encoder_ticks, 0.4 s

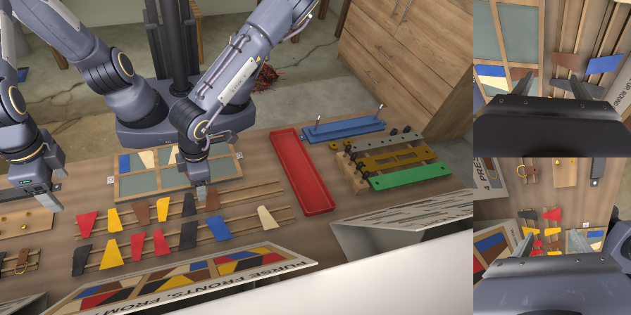R joints 8 14 5 95 -22 72 -86, 435 -302 161, 0 1 -100, -100 0 0, 75. L joints -17 44 23 100 -38 58 -28, 409 -16 44, 0 -1 -100, 100 0 0, 75. Torso joints 380. Camera 847 -46 674, -61 18 -77, 26 97 2
2141,2203,2109,3131,1795,2863,1073,75,1852,2544,2309,3187,1615,2707,1731,75,380

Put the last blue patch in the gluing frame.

2141,2202,2109,3132,1795,2863,1073,75,1902,2615,2293,3013,1613,2773,1603,75,380
